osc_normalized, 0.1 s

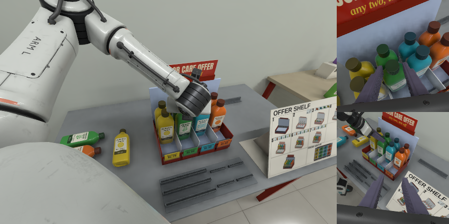R 573 -175 415, 7 74 -67, 99 -10 0, 44. L 512 236 230, 59 36 -72, 51 -86 -1, 48. Base. Head 36 42. Camera 138 49 591, 60 44 -67, 59 -81 0

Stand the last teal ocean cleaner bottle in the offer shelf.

[0.000, 0.000, 0.000, 0.000, 0.000, 0.000, 0.31, -0.015, -0.011, 0.024, 0.000, 0.000, 0.000, 0.24, 0.000, 0.000, 0.000, 0.000, 0.000]
